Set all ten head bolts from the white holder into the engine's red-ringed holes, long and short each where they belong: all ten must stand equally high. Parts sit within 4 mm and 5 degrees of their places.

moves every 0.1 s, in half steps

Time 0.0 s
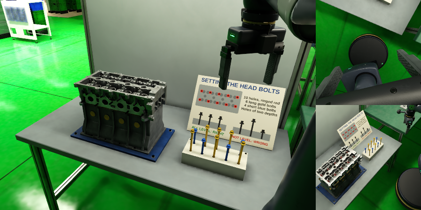C529 R552557376500600500596500527110e544507293

hold
B501502498
B504506494
B508512489
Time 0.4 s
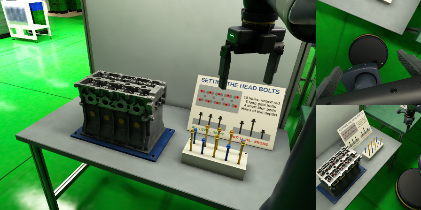C529 R551557377500600500597500525110e543507293

B512518482
B515524477
B519529472
B522534466
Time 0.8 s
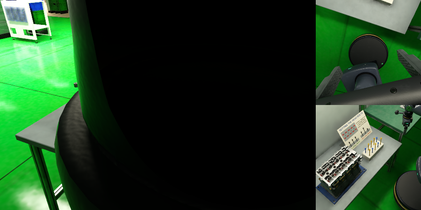C529 R546557380500600500598500518110e533507297

R499500502 B526539461
B529543457
B532546454
B534549450
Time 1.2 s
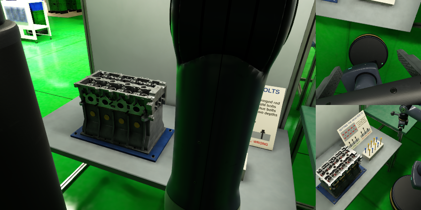C529 R538557388500600500600500504110e515507307

B536552447
B538555444
B539557443
B541559441
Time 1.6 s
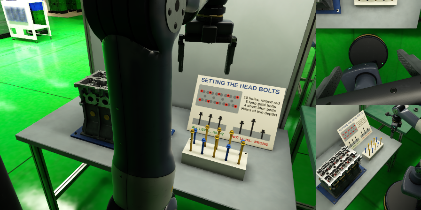C529 R529557399500600500599500487110e493507323

B540557442
B540557442
B540557442
B540557442
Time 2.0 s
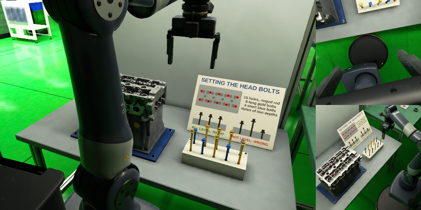C529 R523557412500600500595500469110e473507344

B537554446
B537553447
B534549451
B531546453
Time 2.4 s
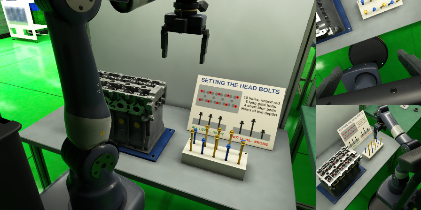C529 R519557425500600500589500455110e459507365

B528542457
B525538462
B522533467
B519528472
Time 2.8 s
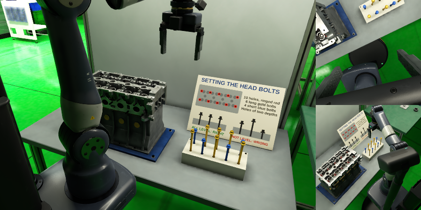C529 R518557433500600500584500445110e451507382

B515523478
B511517484
B507511489
hold
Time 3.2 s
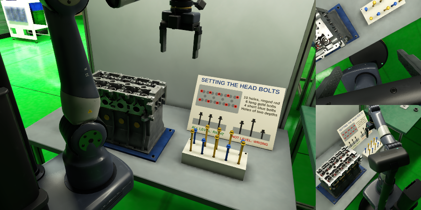C529 R517557437500600500581500441110e448507390

hold
hold
hold
hold
R504510501500498500460
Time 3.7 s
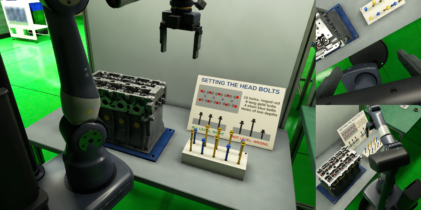C529 R517557437500600500581500442108e448507390

R508522502500496500460
R513542506500494500460
R516562509500490500460
R523580513500486500460
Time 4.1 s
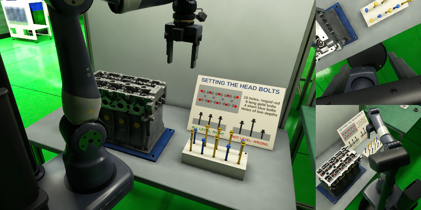C529 R521568439500600500585500447072e450508392

R527590514500484500460
R527596514500484500460
R527596514501484498468
R527594514501484498500
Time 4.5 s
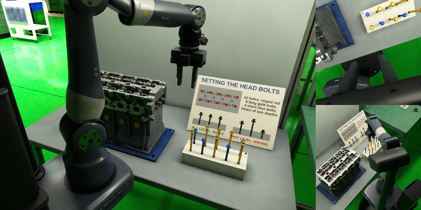C529 R527590442500600500591500458036e457508397

R527594514500484500500
R527594514502484501500
R529596516502484499500
R527596514501484498500
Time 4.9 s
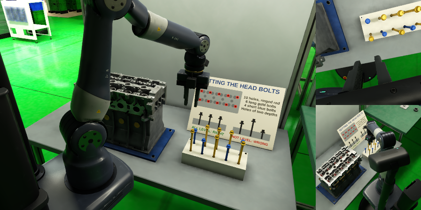C529 R533611445500600500595500469027e469511404

R523594513501484498500
R518584509500486500500
R513570506500488500500
R507548504501492498500
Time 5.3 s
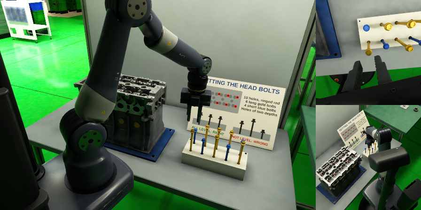C529 R537629447499600500598500479027e480517411

R504528501501496498500
R500514500
hold
hold
hold
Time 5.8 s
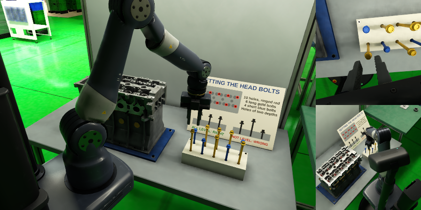C529 R537631447500600500598500480027e482518413

hold
R501498498
hold
hold
R499498498
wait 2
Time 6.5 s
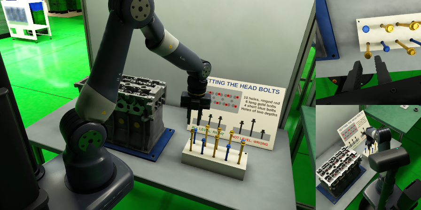C529 R537631447500600500598500480027e482518413

R500506500
R498516499
R498530499
R499538498502500501494
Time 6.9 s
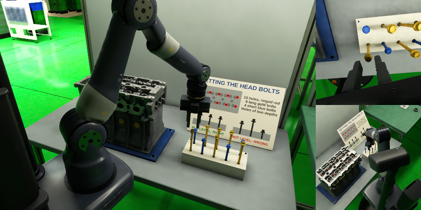C529 R537636447500600500598500480027e484519414

R499532498
R498520499
R498510499
hold
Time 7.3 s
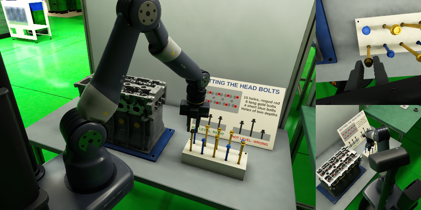C529 R537640447500600500598500480021e487521415

hold
R500498500500500500479
hold
hold
hold
